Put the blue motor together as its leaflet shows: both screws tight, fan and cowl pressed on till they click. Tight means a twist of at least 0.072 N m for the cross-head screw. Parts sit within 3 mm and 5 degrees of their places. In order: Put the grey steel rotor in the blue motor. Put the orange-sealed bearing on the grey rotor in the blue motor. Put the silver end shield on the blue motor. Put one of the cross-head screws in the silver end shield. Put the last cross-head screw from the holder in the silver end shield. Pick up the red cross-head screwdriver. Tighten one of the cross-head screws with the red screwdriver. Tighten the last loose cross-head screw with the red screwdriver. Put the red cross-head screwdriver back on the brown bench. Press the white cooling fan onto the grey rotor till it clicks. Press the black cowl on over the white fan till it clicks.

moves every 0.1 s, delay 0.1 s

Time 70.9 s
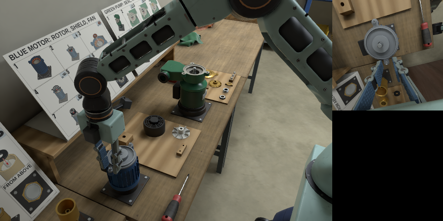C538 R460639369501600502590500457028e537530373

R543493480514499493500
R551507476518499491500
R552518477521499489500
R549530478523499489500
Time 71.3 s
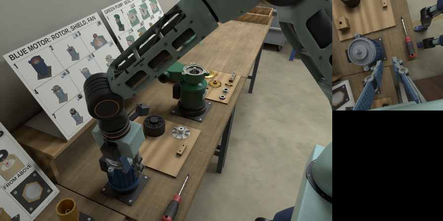C538 R479638360511596524591500458028e542520360

R545539480523499489525e472522462
R537546484521500490500
R529549488519500491500
R519542491514499493500
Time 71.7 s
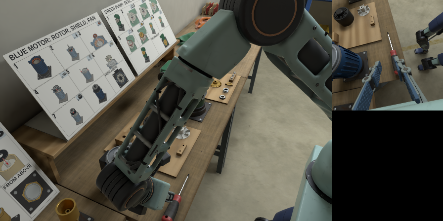C538 R497655353524581554591500459043e531529343

R511532494509499496500
R505517498504500498500
R502506500
hold
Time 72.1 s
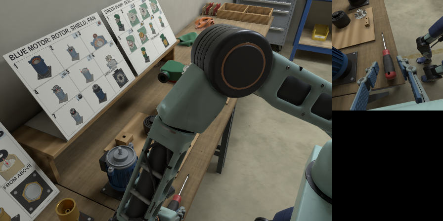C538 R501667351528572564591500460053e521543333

hold
R499510501500499500500
R500520502
R500522502500499500500
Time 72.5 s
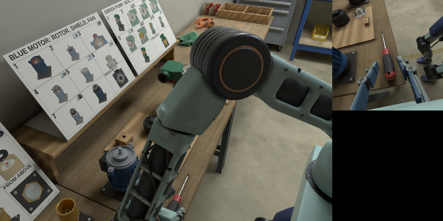C538 R501670351528572564592500460053e520544333

R500516501499499500460
R500509500499499500460
R500503500500500501460
R500500500500500501460
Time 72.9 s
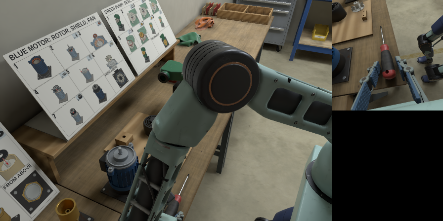C538 R501676352527572564592499461039e518549333

R500500500500500500467
hold
R500498500
R500486500499500501500
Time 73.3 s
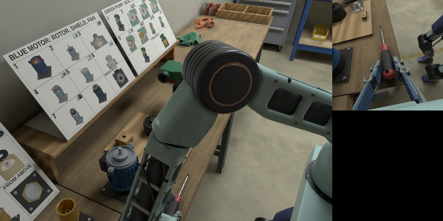C538 R501675352527572564592500461032e518549332

R499471501497500501500
R497457503495500502500
R493449505493501502500
R489446508491501503500
